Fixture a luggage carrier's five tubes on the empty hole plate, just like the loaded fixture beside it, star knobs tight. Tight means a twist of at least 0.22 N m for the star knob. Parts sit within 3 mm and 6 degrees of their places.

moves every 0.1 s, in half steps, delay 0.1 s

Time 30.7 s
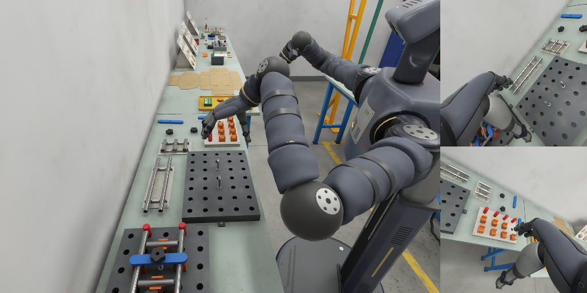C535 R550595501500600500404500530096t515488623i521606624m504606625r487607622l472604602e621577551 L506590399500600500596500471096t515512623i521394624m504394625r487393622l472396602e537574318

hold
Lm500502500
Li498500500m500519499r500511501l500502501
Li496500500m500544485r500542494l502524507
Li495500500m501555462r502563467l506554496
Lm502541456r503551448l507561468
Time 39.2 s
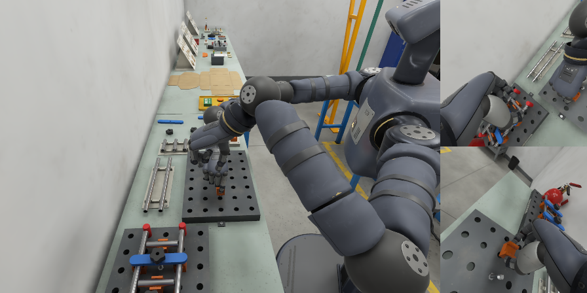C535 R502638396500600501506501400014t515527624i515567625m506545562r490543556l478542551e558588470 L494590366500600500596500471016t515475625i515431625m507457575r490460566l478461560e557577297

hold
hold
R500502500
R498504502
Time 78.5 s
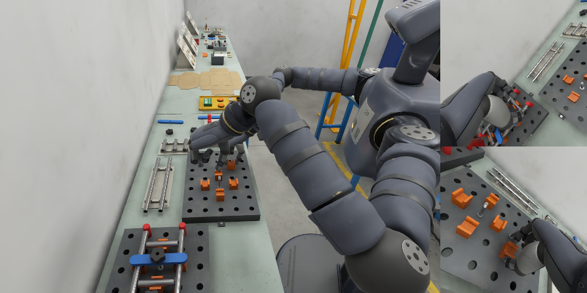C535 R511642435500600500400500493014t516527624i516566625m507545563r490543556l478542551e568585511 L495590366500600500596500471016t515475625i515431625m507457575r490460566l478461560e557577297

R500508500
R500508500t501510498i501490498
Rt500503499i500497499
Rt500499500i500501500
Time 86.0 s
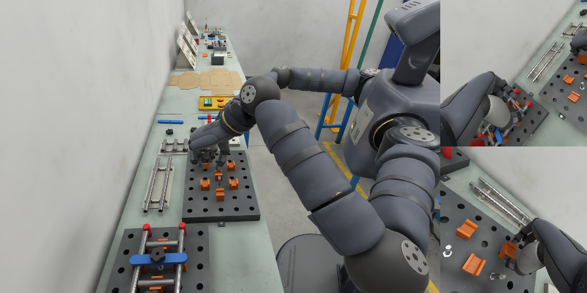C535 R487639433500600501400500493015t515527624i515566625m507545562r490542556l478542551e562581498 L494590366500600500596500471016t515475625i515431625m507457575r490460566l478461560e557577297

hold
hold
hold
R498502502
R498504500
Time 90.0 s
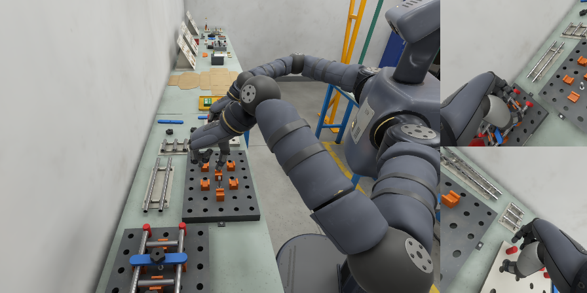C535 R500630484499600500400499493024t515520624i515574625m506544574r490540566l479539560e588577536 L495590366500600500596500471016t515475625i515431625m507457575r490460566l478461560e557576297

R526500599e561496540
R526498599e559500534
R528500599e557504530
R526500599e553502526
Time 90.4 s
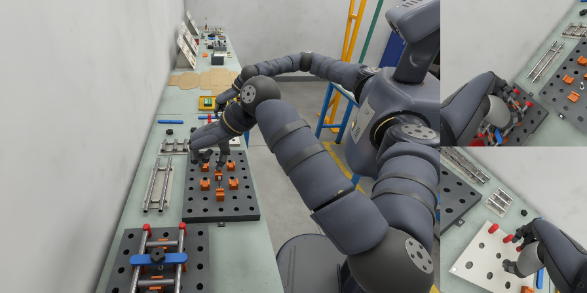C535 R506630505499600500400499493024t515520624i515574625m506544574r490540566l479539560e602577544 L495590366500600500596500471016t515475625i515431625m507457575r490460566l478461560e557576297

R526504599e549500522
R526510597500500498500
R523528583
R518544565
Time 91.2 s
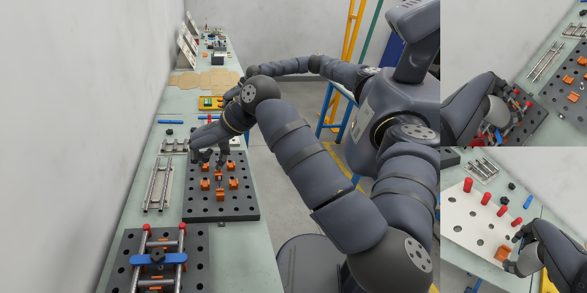C535 R514641536500600500400500492024t515520624i515574625m506544574r490540566l479539560e616581550 L495590366500600500596500471016t515475625i515431625m507457575r490460566l478461560e557576297

hold
hold
hold
R498514498
R498526498500502502500t500501500i500499500
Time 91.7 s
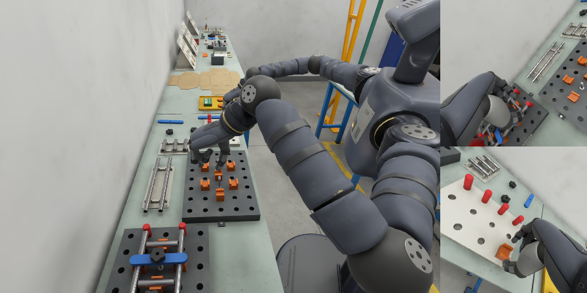C535 R514642537500600500400500493024t515520624i515574625m506544574r490540566l479539560e616582550 L495590366500600500596500471016t515475625i515431625m507457575r490460566l478461560e557576297

R500526498t500505499i500494499m500500499r500500499l500500499
R502518500t500501500i500499500m500500501r500501500l500501500
Rt500505499i500495499m500500499l500500499
R500502500t500499500i500501500m500500501r500500501l500500501
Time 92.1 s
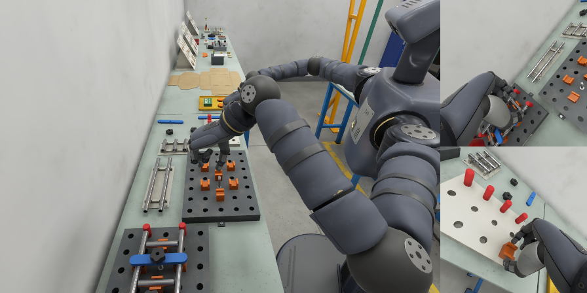C535 R514647536499600500400499493020t515523624i515571625m506544574r490540565l479539559e616584550 L495590366500600500596500471016t515475625i515431625m507457575r490460566l478461560e557576297

Rt500502500i500497500
Rt500502501i500497501
hold
Rt500504500i500495500
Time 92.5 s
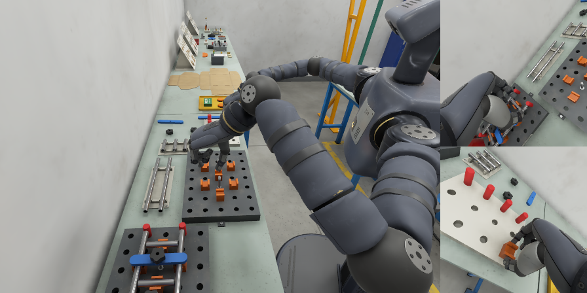C535 R514647536499600500400499493017t515525624i515569626m506543574r490540566l479539560e616584550 L495590366500600500596500471016t515475625i515431625m507457575r490460566l478461560e557576297

Rt500502500i500499500
Rt500505499i500493498m500500499r500500499l500500499
Rt500511498i501488497m500500497r500500497l501500497
Rt501515496i502484495
R500496500i502486496m500500497r500500497l501501497
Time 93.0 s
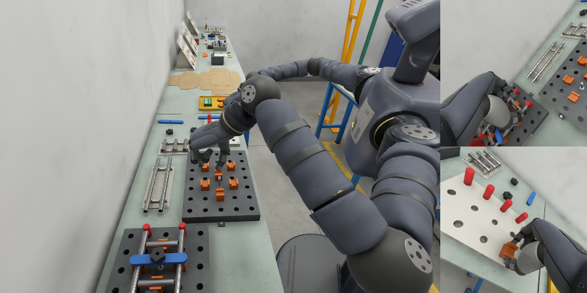C535 R514647536499600500400499493014t515526625i515566625m506543573r490540565l479539558e616584550 L495590366500600500596500471016t515475625i515431625m507457575r490460566l478461560e557576297

R500474500t501516496i502485496m500500497r500500497l501500497
R500448496m500500497r500500497
R499424484502494500500t501515496m500500497r500500497l500500498e500470502
R495414468502486500500e492466500
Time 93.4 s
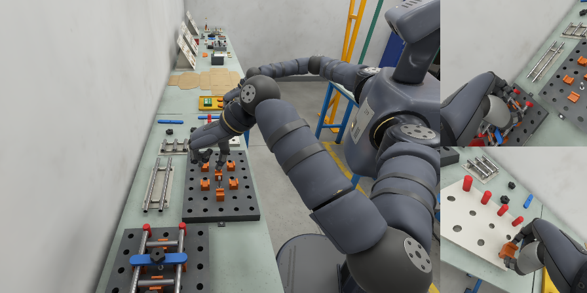C535 R514640536499600500400499493014t515526624i515566625m507544569r490540561l479539555e617582550 L495590366500600500596500471016t515475625i515431625m507457575r490460566l478461560e557576297

R492428450500476500500m500500497r500501497l500500498
R488454436500468498500
R487478429500464498500m500500497r500501498l500501498
R487492429498462500500
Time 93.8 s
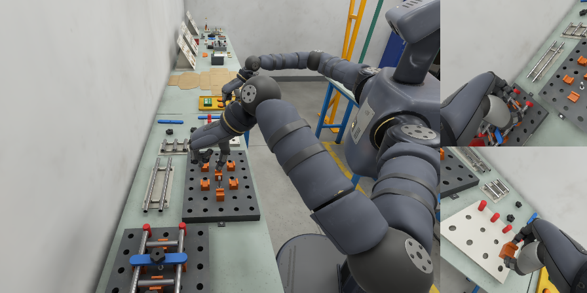C535 R512626524500600501404500474014t515527624i515566625m507544566r490541558l479539553e613577549 L495590366500600500596500471016t515475625i515431625m507457575r490460566l478461560e557576297

R489500428498462500500m500501498r500501498
R487498427500462500500
R487500427500462500500m500501498r499501499l500501499e457502480
R487500427500462500500e455498478
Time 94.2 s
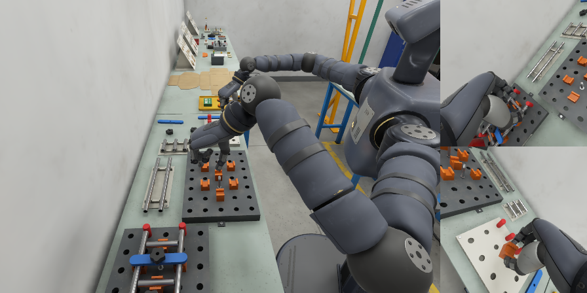C535 R509626508500600500415500447014t515527624i515566625m507545563r490542556l478541552e606579546 L495590366500600500596500471016t515475625i515431625m507457575r490460566l478461560e557576297

R489500428500464500500
R489498430498464500500r500501499
R489498430498462500500
R489500428500462500500
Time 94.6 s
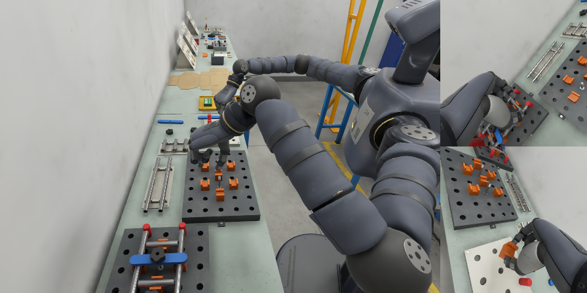C535 R506626492500600500433500425014t515527624i515566625m507545562r490542556l478541551e596579541 L495590366500600500596500471016t515475625i515431625m507457575r490460566l478461560e557576297

R487500427500464500500
R487500427500464500500
R489500428500462500500e450502454
R489498430500462500500e450500450
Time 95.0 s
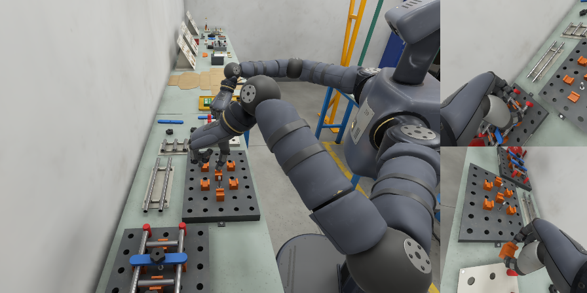C535 R504626476500600500457500410014t515527624i515566625m507545562r490543556l478541551e585582532 L495590366500600500596500471016t515475625i515431625m507457575r490460566l478461560e557576297

R489500430500464500500e450500446
R487500427500464500500
R487502427500462500500
R489510430500464500500
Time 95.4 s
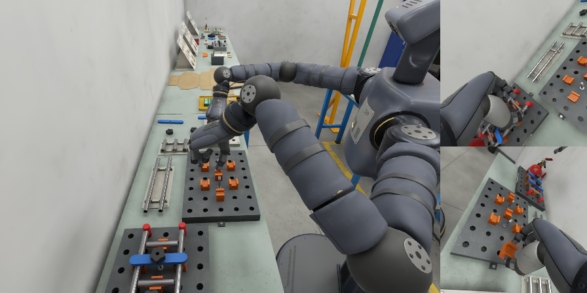C535 R501626461500600500484500401014t515527624i515566625m507545562r490543556l478541551e574582520 L495590366500600500596500471016t515475625i515431625m507457575r490460566l478461560e557576297

R488528434500470500500
R490546442500476500500
R495556464500486500500
R499550486e495520484
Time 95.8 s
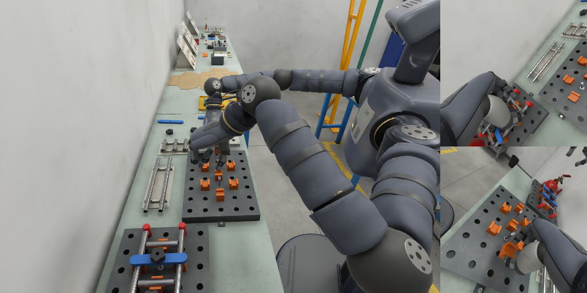C535 R499634447500600500506500400014t515527624i515566625m507545562r490543556l478541551e565586505 L495590366500600500596500471016t515475625i515431625m507457575r490460566l478461560e557576297

R500530498
hold
hold
hold
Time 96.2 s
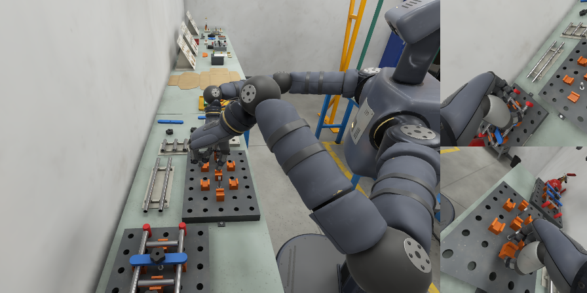C535 R499639446500600500506500400014t515527624i515566625m507545562r490543556l478541551e564589503 L495590366500600500596500471016t515475625i515431625m507457575r490460566l478461560e557576297

R498500500500498500500
R498502500498496500500
R500504500
R502508500
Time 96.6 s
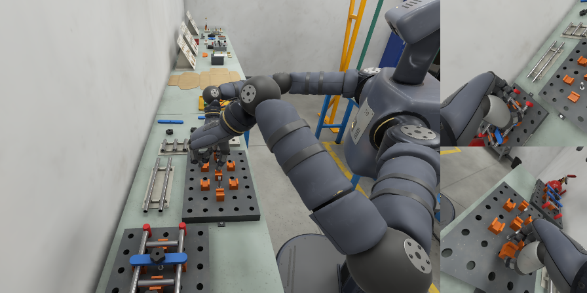C535 R498640446500600499508499400014t515527624i515566625m507545562r490543556l478541551e564589502 L495590366500600500596500471016t515475625i515431625m507457575r490460566l478461560e557576297

R502510500
R500512500
R500508500
hold
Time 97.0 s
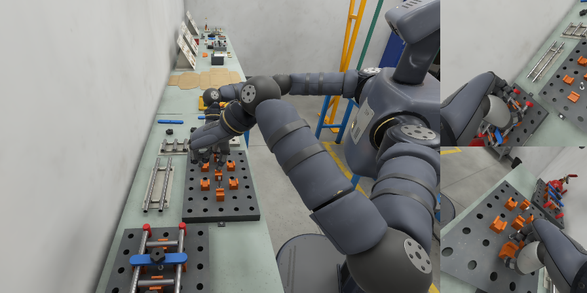C535 R498642446500600499508499400014t515527624i515566625m507545562r490543556l478541551e564590502 L495590366500600500596500471016t515475625i515431625m507457575r490460566l478461560e557576297

hold
R500504500
R500508500
R500508500t500515496
R500508500t500511497i502489497
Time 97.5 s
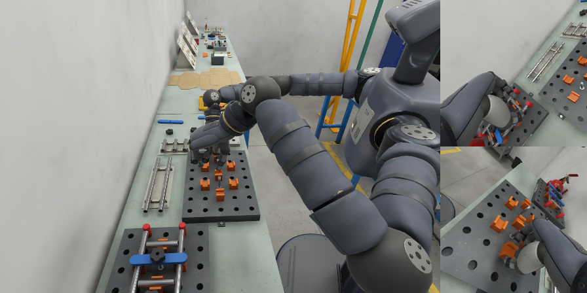C535 R498643446500600499508499400014t515527624i515566625m507545562r490543556l478541551e564591502 L495590366500600500596500471016t515475625i515431625m507457575r490460566l478461560e557576297

Rt500504499i501496499
Rt500499500i500501500
Rt501498500i500502500
Rt501497500i500503500
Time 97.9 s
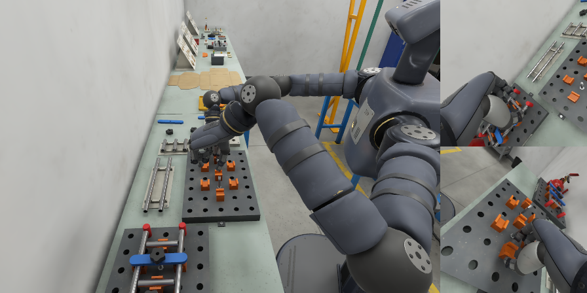C535 R498644446500600499508499400017t515525624i515568626m507545562r490543556l478541551e564591501 L495590366500600500596500471016t515475625i515431625m507457575r490460566l478461560e557576297

Rt500497500i500503500
Rt500498500i500503500m500500501r500500501
Rt499500500m500499505r500497503l501498503
R500496500t500498500i500503500m500499506r500498506l501498505
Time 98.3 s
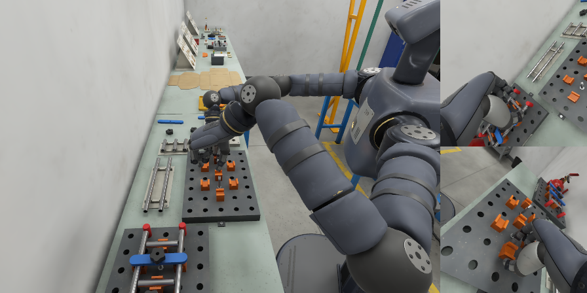C535 R498644446500600499508499400021t515522624i515571626m507545563r490542556l478541551e564591501 L495590366500600500596500471016t515475625i515431625m507457575r490460566l478461560e557576297

R500478500m500500506r500499504l500499504
R500456500m499500506r500500506l500500502
R500442500m499500505r500501504l500500502
R502440500m500499504e498464506
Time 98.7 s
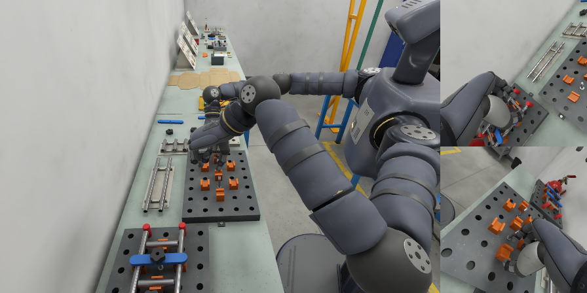C535 R498638446500600499508499400024t515520624i515574626m506544571r490540563l478540556e564589502 L495590366500600500596500471016t515475625i515431625m507457575r490460566l478461560e557576297

R502448500m500500502r500500502
R500460500l500500502
R500478500m500500501
hold
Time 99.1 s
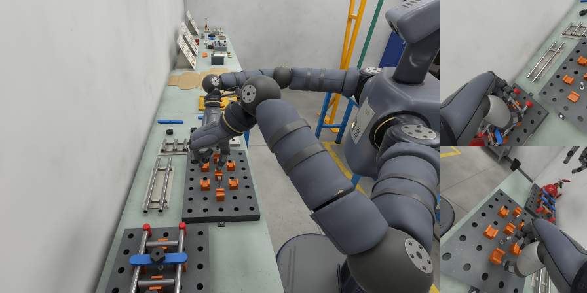C535 R498628446500600499508499400024t515520624i515574626m506543574r490540565l478539558e564583503 L495590366500600500596500471016t515475625i515431625m507457575r490460566l478461560e557576297

Rl501500501
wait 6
R502500498 B500500498
B500500490
B500500479
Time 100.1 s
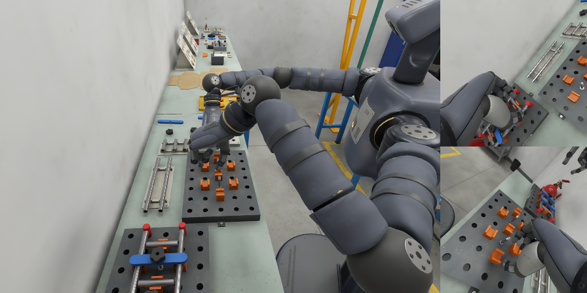C535 R498627446500600499508499400024t515520624i515574626m506543574r490540566l479539559e564583503 L495590366500600500596500471016t515475625i515431625m507457575r490460566l478461560e557576297

R500500504 L500500504 B500500468
R500500506 B500500458
L500500506500502500500 B500500449
R502500504 B500500441
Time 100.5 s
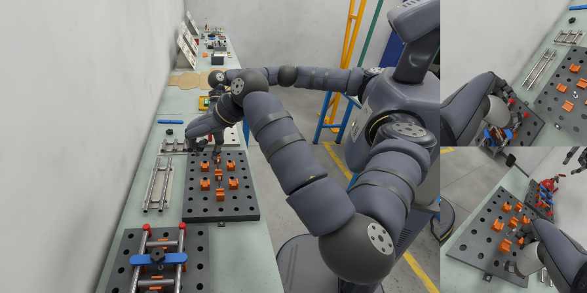C535 R502627459500600499499499400024t515520624i515574626m506543574r490540566l479539559e572583509 L491590380500600500593500462016t515475625i515431625m507457575r490460566l478461560e547576305

B500500434
L502498502 B500500429
B500500425
B500500422
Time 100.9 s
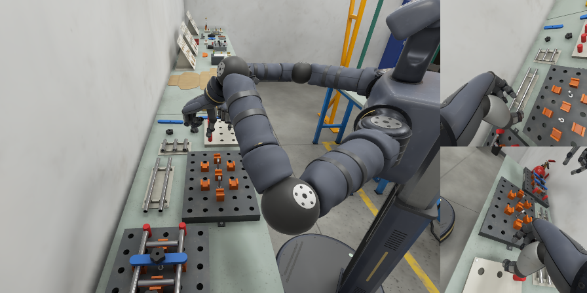C535 R514627485500600499480499402024t515520624i515574626m506543574r490540566l479539559e593583521 L487591410500600500583500444016t515475625i515431625m507457575r490460566l478461560e528576325

B500500421
B500500421
B500500423
B500500427
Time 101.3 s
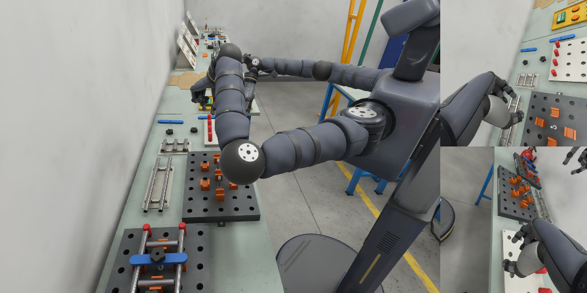C535 R535628513500600499457499410024t515520624i515574626m506543574r490540566l479539559e620583529 L491590446500600500567500426016t515475625i515431625m507457575r490460566l478461560e511576354

B500500433
B500500439
B500500446
B500500455
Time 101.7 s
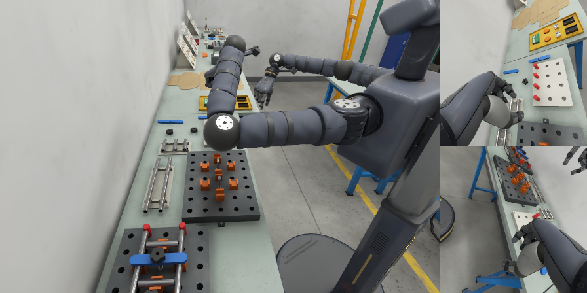C535 R558628532499600499439499421024t515520624i515574626m506543574r490540566l479539559e645583531 L502590476500600500551500414016t515475625i515431625m507457575r490460566l478461560e501576382

B500500464
R498498498 L498500496 B500500475
B500500486
R496500496 L496500496 B502500495
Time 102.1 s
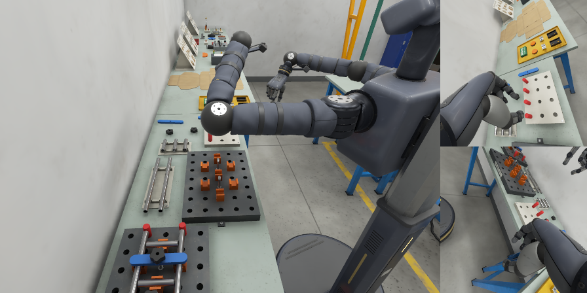C535 R572628541499600499430499428024t515520624i515574626m506543574r490540566l479539559e658583529 L510590491500600500540500409016t515475625i515431625m507457575r490460566l478461560e499576398

R496500498 B509500500
B521500501
B533500501
B543500500
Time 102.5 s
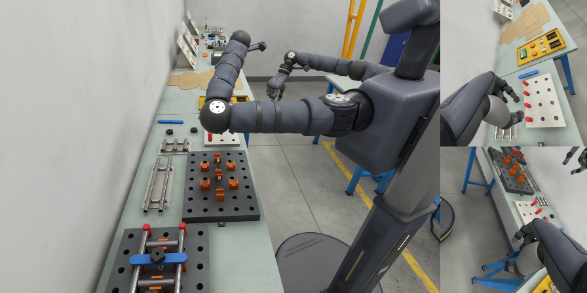C535 R572627544499600500430499429024t515520624i515574626m506543574r490540566l479539559e657583533 L509590494500600501540501408016t515475625i515431625m507457575r490460566l478461560e497576403

B552500500
B559500500
R500500500 B562500501
B564500500
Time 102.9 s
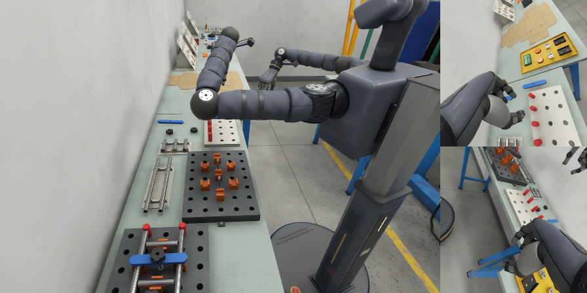C535 R563627565499600499430499429024t515520624i515574626m506543574r490540566l479539559e648583553 L500590515500600500540500408016t515475625i515431625m507457575r490460566l478461560e488576423

B563500500
B559500500
L502498498 B553500500
B546500500
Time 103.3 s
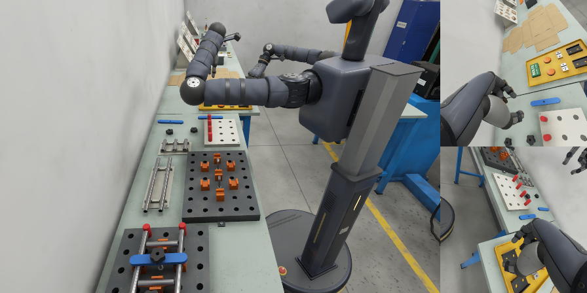C535 R551628590500600499430499429024t515520624i515574626m506543574r490540566l479539559e637583578 L488591541500600500540500408016t515475625i515431625m507457575r490460566l478461560e477576448

B536500500
B524500500
B511500500
B502500503
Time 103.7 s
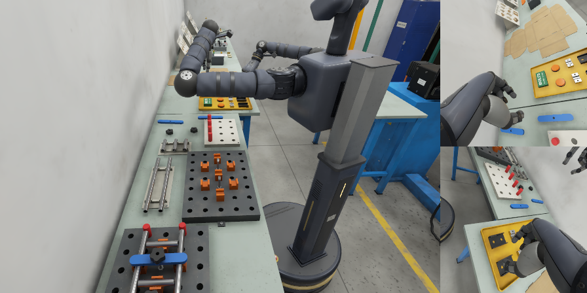C535 R545628605500600499430499429024t515520624i515574626m506543574r490540566l479539559e631583592 L482591556500600500540500408016t515475625i515431625m507457575r490460566l478461560e471576462

B499500508
B500500515
B500500523
L496504502 B500500530
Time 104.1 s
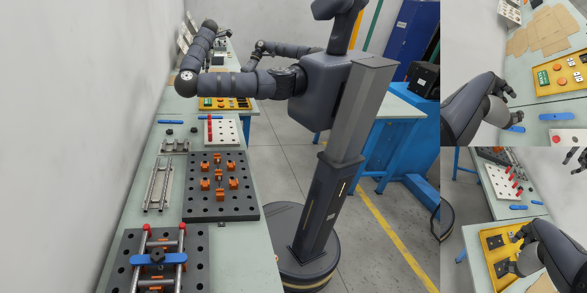C535 R542627603499600499432499427024t515520624i515574626m506543574r490540566l479539559e628583593 L481590552500600500542500409016t515475625i515431625m507457575r490460566l478461560e471576460

R498500498 L498502498500498500500 B500500537
B500500543
B500500549
R498500500 L500498498 B500500554
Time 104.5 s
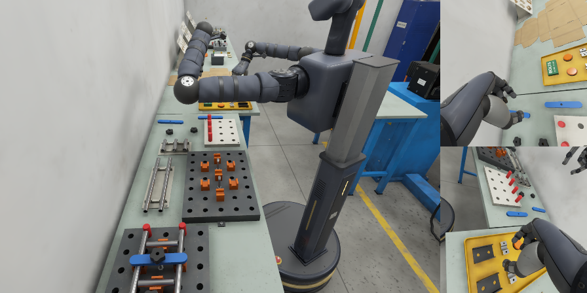C535 R528627595499600499440499420024t515520624i515574626m506543574r490540566l479539559e615583594 L473590538500600500552500415016t515475625i515431625m507457575r490460566l478461560e473576445

R498500500500498498500 B500500560
B500500565
B500500569
R500500498 L500500496 B500500572
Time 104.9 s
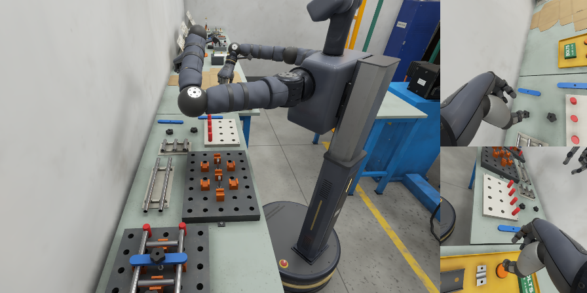C535 R508627578500600499456499410024t515520624i515574626m506543574r490540566l479539559e593583593 L464590512500600500566500425016t515475625i515431625m507457575r490460566l478461560e481576420

B500500576
B500500579
B500500581
B500500583
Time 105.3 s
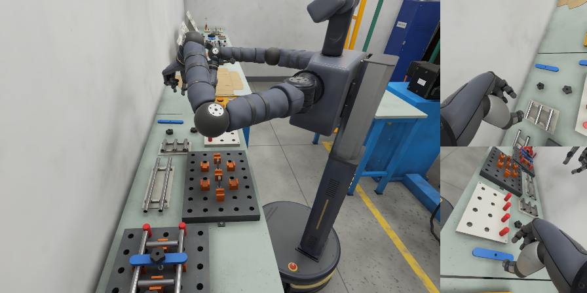C535 R487628552501600499477499403024t515520624i515574626m506543574r490540566l479539559e567583585 L459590477500600500582500442016t515475625i515431625m507457575r490460566l478461560e498576392

B500500584
B500500584
B500500583
B500500583
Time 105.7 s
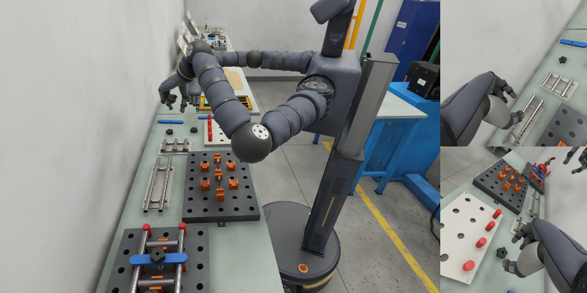C535 R472628518501600500503500400024t515520624i515574626m506543574r490540566l479539559e541583570 L464590439500600500594500465016t515475625i515431625m507457575r490460566l478461560e522576366

B500500581
B500500579
B500500576
B500500572
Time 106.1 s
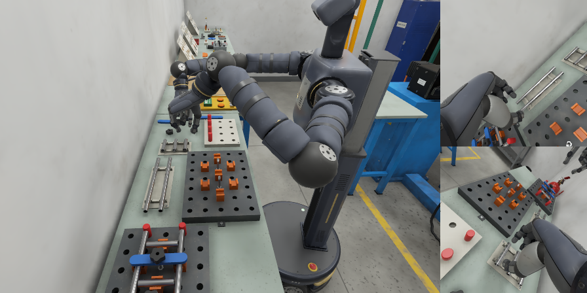C535 R466628483501600500527500404024t515520624i515574626m506543574r490540566l479539559e520583550 L477590404500600500599500489016t515475625i515431625m507457575r490460566l478461560e552576347

B500500568
B500500564
L500498502 B500500559
B500500553
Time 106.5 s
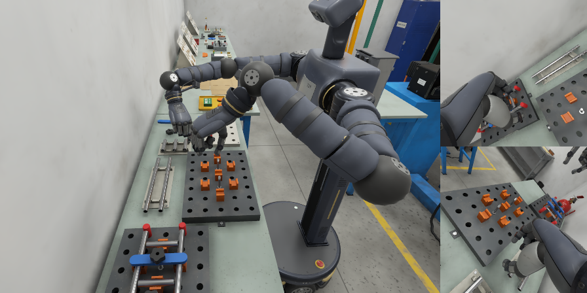C535 R468628452501600500547500412024t515520624i515574626m506543574r490540566l479539559e506583529 L496590377500600500600500510016t515475625i515431625m507457575r490460566l478461560e580576338

B500500547
B500500541
R500498504 L498500502 B500500534
B500500528
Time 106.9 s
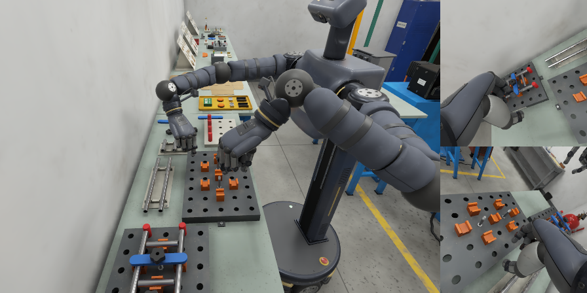C535 R473628431501600500559500419024t515520624i515574626m506543574r490540566l479539559e499583513 L511590361500600500597500524016t515475625i515431625m507457575r490460566l478461560e601576335

L498500504 B500500521
B500500514
R498500502 B500500506
hold
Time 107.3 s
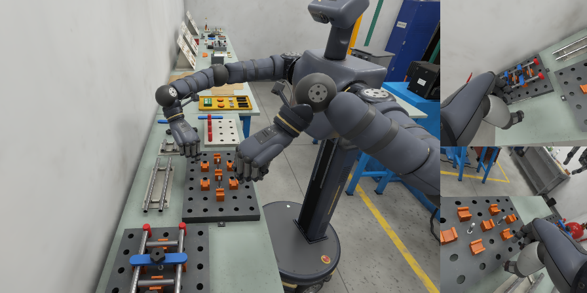C535 R476627422501600500564500424024t515520624i515574626m506543574r490540566l479539559e497583506 L519590355500600500595500531016t515475625i515431625m507457575r490460566l478461560e610576334

hold
hold
hold
R520500501 L520500501
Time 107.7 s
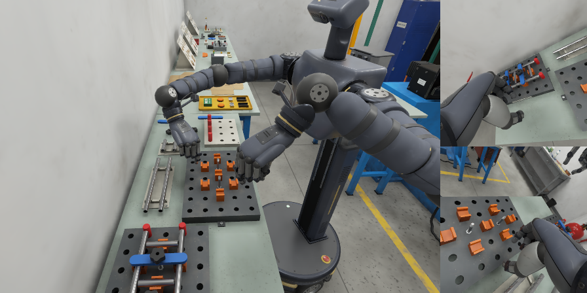C535 R476627422501600500565500424024t515520624i515574626m506543574r490540566l479539559e497583505 L519590355500600500595500531016t515475625i515431625m507457575r490460566l478461560e610576334

R544500504 L542500504
R564498506 L564498506
R578498507 L578498507
R580500505e495498534 L586500505
